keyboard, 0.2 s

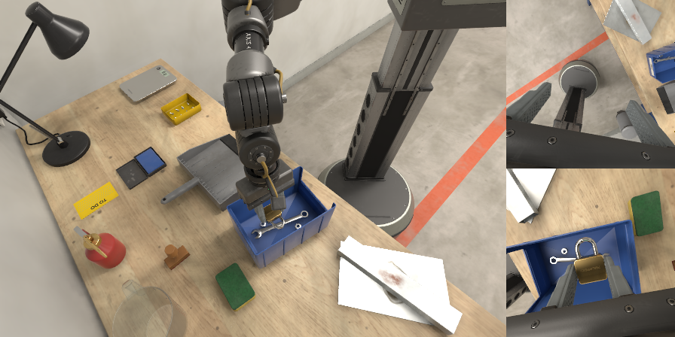R -4 562 288, 9 99 -15, -85 0 -52, 39. L 462 227 383, 0 100 0, -100 0 7, 110. Camera 735, -6 81 59, 100 8 0

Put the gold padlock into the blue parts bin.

R> d1 f12 s1 e1 x10
